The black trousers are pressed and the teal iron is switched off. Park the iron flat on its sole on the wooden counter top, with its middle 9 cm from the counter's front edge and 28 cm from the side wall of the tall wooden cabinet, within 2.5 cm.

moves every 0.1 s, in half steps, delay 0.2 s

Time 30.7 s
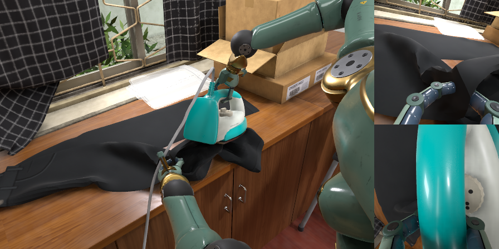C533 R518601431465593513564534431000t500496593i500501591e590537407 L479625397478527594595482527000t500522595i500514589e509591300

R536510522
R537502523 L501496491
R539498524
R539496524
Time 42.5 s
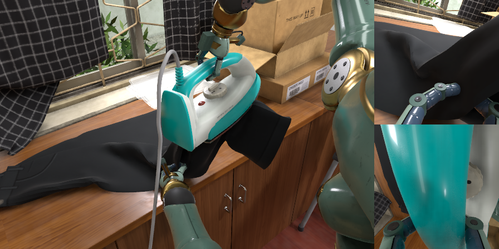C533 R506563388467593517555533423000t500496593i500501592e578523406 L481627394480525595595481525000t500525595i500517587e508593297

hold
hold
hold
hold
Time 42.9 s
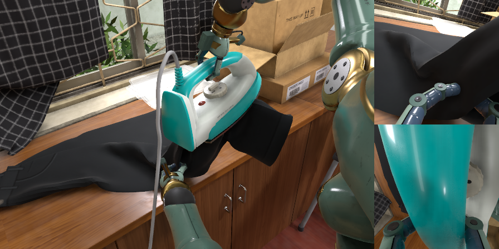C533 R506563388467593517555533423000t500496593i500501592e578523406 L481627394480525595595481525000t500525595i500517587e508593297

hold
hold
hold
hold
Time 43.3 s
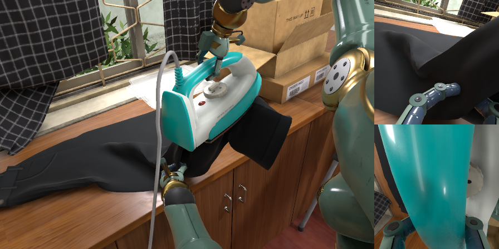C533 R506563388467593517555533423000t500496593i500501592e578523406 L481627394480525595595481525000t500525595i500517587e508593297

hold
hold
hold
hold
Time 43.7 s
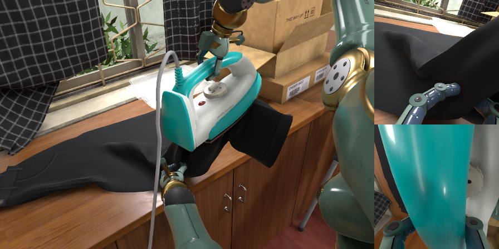C533 R506563388467593517555533423000t500496593i500501592e578523406 L481627394480525595595481525000t500525595i500517587e508593297

hold
hold
hold
hold
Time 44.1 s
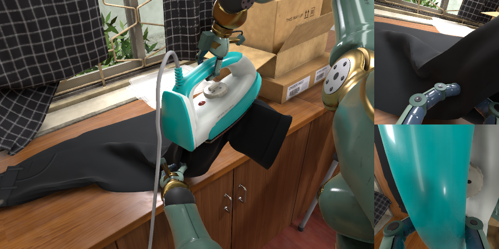C533 R506563388467593517555533423000t500496593i500501592e578523406 L481627394480525595595481525000t500525595i500517587e508593297

hold
hold
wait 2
Lt500466485i500517478
Lt500481497i500500499
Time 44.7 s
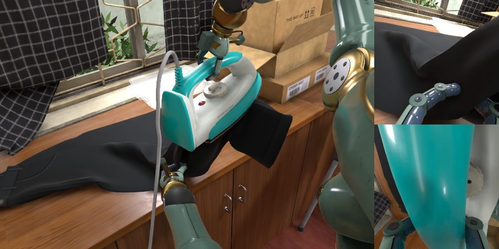C533 R506563388467593517555533423000t500496593i500501592e578523406 L481627394480525595595481525000t500525595i500517587e508593297

Lt500504502i500474511
Lt500516501i500444510
Lt500520500i500439504
Lt500513499i500461499
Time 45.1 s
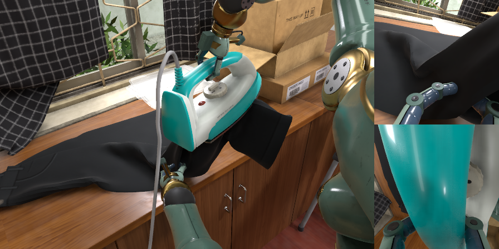C533 R506563388467593517555533423000t500496593i500501592e578523406 L481627394480525595595481525001t500523596i500512589e508593297

Li500485497
Li500499499
Lt500499500i500501500
hold
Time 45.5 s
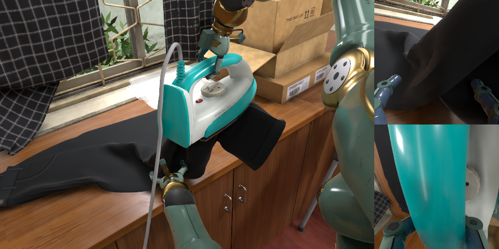C533 R506562388467593517555533423000t500496593i500500592e578523406 L481628394479525595595481526072t500541596i500458596e509593297

hold
hold
L509498487
L517494465498500499500
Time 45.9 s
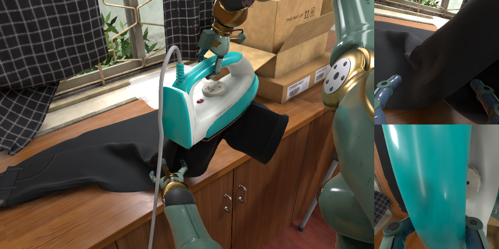C533 R506562388467593517555533423000t500496593i500500592e578523406 L481628394479525595595481526070t500541596i500459596e509593297

R498494503498504499500 L522488443497500501500
R481494516498514499500 L525484425496500502500
R464492531500524500500 L527480422494498501500
R456494540500530500500 L530476428
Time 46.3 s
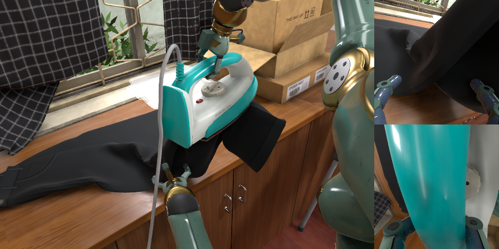C533 R505562389467593517553533422000t500496593i500500592e576522406 L484626385479527594595482526070t500540596i500459596e511604282

R452496542500534500500 L531474437497500501500
R448496540500534500500 L530472450497500501500
R451498536500534500500 L528470459497500501500
R455500530500534500500 L529468464497500501500
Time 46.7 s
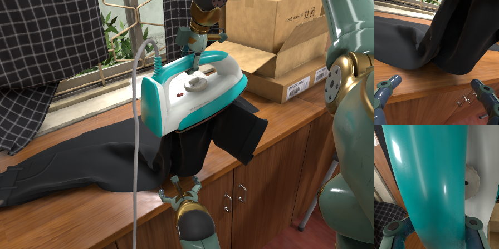C533 R495562398472593524536533413000t500496593i500500592e569518405 L489622372478530593595483527070t500540596i500459596e516610271

R460500523500534500500 L529466469497498501500
R461500522500534500500 L529464469497498501500
R459502521500534500500 L529464469497500501500
R458502519500534500500 L529464472497500501500
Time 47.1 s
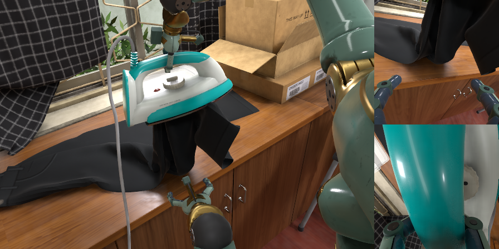C533 R485564405479593530512533407000t500496593i500500592e556512401 L495616364478532592594484529070t500540596i500459596e520613264

R458502519500534500500e437512486 L523472477498500499500
R456502521500534500500e438524491 L512486486
R456504521499534502500e436528490 L505494496
R460502519499532502500e439530487
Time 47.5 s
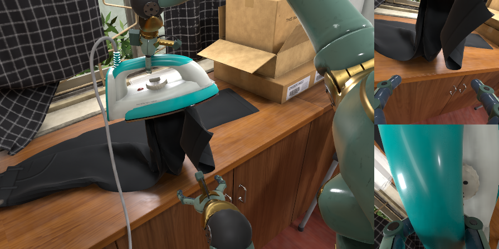C533 R475566411488593535487534407000t500496593i500500592e542512397 L501609358477534591594485529070t500540596i500459596e522614260

R469500513500526500500e450528488
R488496504e471516492
R501492498e491504496
Re497502498
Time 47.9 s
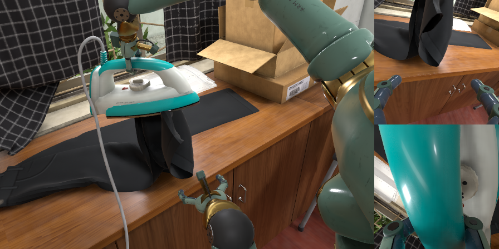C533 R465569416497593537466534412000t500496593i500500592e530518395 L501608358477534591594484529070t500540596i500459596e522614260

hold
R502492497
hold
L498500499
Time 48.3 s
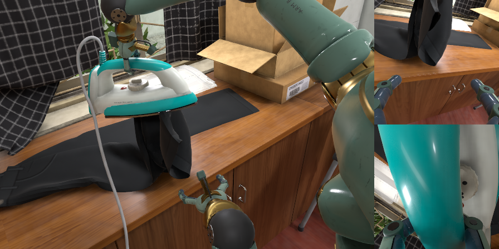C533 R465569416497593537465534413000t500496593i500500592e530519394 L501608358477534591594484529070t500540596i500459596e522614260

R503492495499502502500
hold
hold
hold
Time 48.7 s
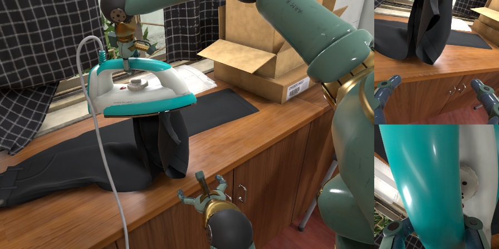C533 R465569416497593537465534413000t500496593i500500592e530519394 L501609358477534591594484529070t500540596i500459596e522614260

hold
hold
L501498498
hold
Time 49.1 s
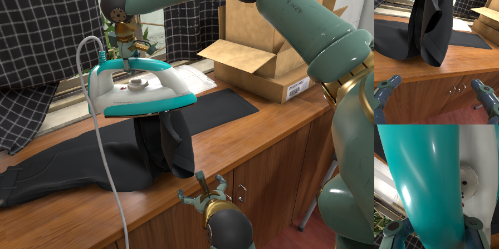C533 R465569416497593537465534413000t500496593i500500592e530519394 L501609358477534591594484529070t500540596i500459596e522614260

hold
hold
hold
hold
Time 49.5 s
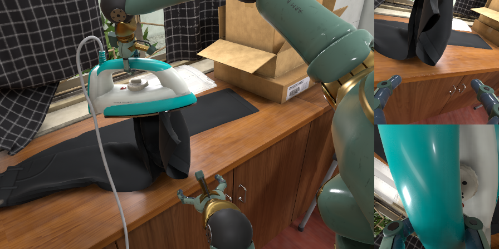C533 R465569416497593537465534413000t500496593i500500592e530519394 L500609358477534591594484529070t500540596i500459596e522614260

hold
hold
hold
hold
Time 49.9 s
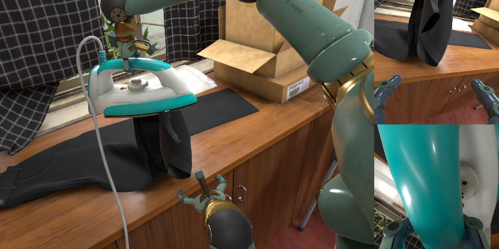C533 R465569416497593537465534413000t500496593i500500592e530519394 L500609358477534591594484529070t500540596i500459596e522614260

hold
hold
hold
hold
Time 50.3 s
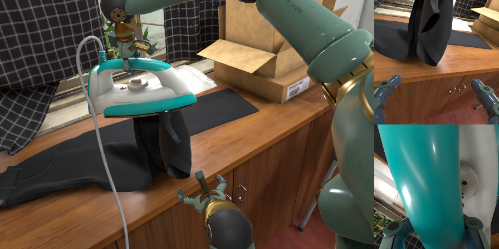C533 R465569416497593537465534413000t500496593i500500592e530519394 L500609358477534591594484529070t500540596i500459596e522614260

hold
L491492520500502500500
L479484544500506500500
L472478558500508500500
L467476565500508500500
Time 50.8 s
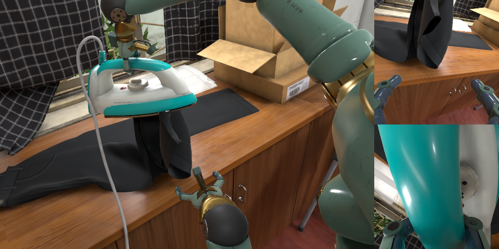C533 R465569416497593537465534413000t500496593i500500592e530519394 L498607363479534592595484527070t500540596i500459596e518612265

L468480561500506500500
L474486552500504500500
L477488547
L478490546
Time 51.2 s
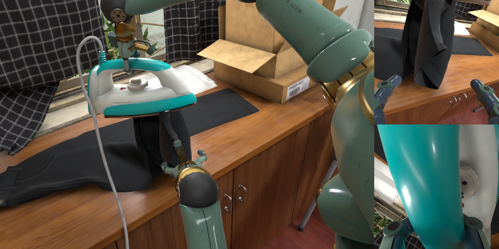C533 R465569416497593537465534413000t500496593i500500592e530519394 L491603377484535592596484523070t500540596i500459596e510605277

L479494541
L482494534
L492496519
hold
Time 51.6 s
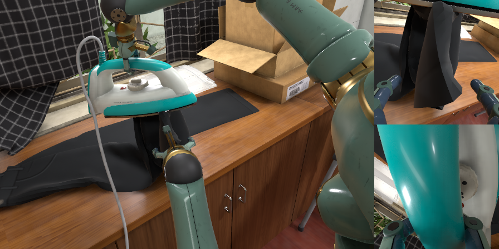C533 R465569416497593537465534413000t500496593i500500592e530519394 L486602386484535592596484523070t500540596i500459596e508600284

hold
hold
hold
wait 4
Lt500495500i500506500
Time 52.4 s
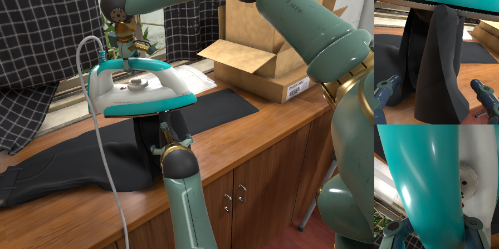C533 R465569416497593537465534413000t500496593i500500592e530519394 L485602388484535592596484523070t500540596i500459596e507599287

hold
Li500506500
Lt500498500i500506500
Li500506500
Lt500498500i500506500
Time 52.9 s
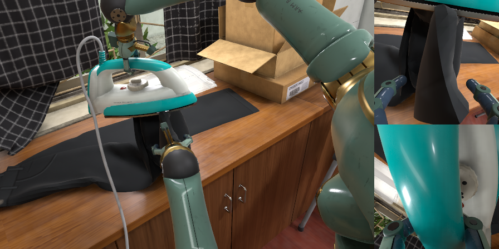C533 R465569416497593537465534413000t500496593i500500592e530519394 L485602388484535592596484523059t500536596i500465596e507599287

Lt500497500i500506500
Lt500496500i500506500
Lt500496500i500505500
Lt500497500i500505500
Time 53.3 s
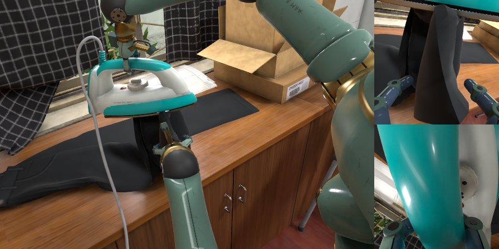C533 R465569416497593537465534413000t500496593i500500592e530519394 L485602388484535592596484523050t500533596i500472596e507599287

Lt500497500i500505500
Lt500497500i500505500
Lt500496500i500504500
Lt500495500i500505500
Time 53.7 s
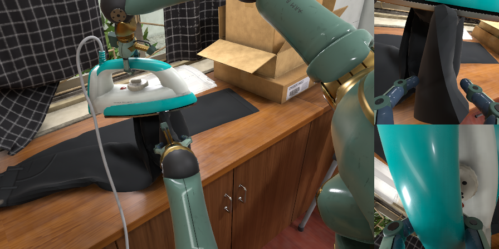C533 R465569416497593537465534413000t500496593i500500592e530519394 L485602388484535592596484523040t500529596i500478596e507599287

Lt500495500i500504500
Lt500495500i500504500
Lt500495500i500504500
Lt500496500i500504500
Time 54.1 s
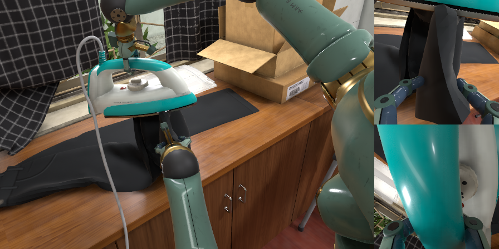C533 R465569416497593537465534413000t500496593i500500592e530519394 L485602388484535592596484523028t500523596i500484596e507599287

Lt500495500i500504500
Lt500496500i500504500
Lt500496500i500504500
Lt500496500i500504500
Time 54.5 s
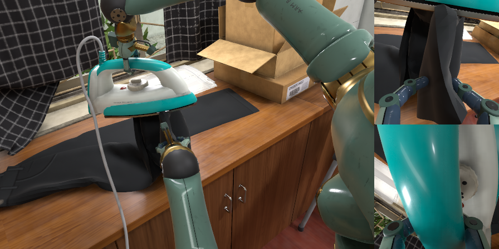C533 R465569416497593537465534413000t500496593i500500592e530519394 L485602388484535592596484523018t500517596i500488596e507599287

Lt500496500i500504500
Lt500496500i500504500
Lt500496500i500504500
Lt500496500i500505500
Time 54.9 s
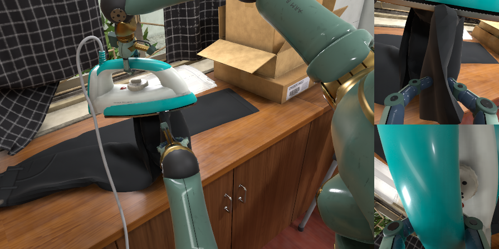C533 R465569416497593537465534413000t500496593i500500592e530519394 L485602388484535592596484523009t500512596i500492597e507599287

Lt500496500i500505500
Lt500496500i500505500
L505496496t500495500i500505500
L519494501500506500500t500495500i500506500
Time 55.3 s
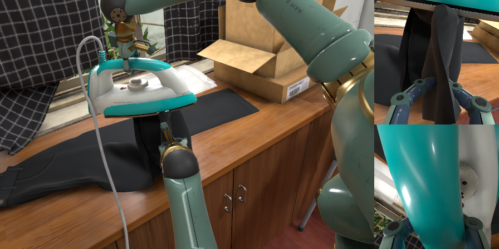C533 R465569416497593537465534413000t500496593i500500592e530519394 L485602388484535592596484523002t500509596i500496597e507599287

L533494505497514501500t500494499
L541494511497518501500t500492499i500506498
L544494511497518501500
L540498508497518501500t500490495i500516492
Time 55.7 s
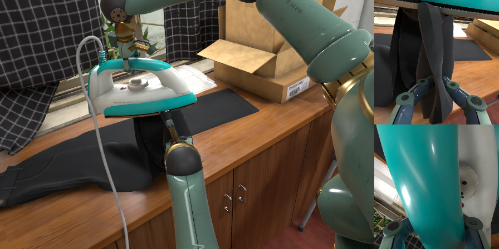C533 R465569416497593537465534413000t500496593i500500592e530519394 L490602389490536593597485516000t500507598i500496599e507598287

L534500507500516500500t500477484i500534473
L532502507500514500500t500469471i500541450
L531504504497514501500t500467466i500539442
L530506502497512501500t500467467i500538444
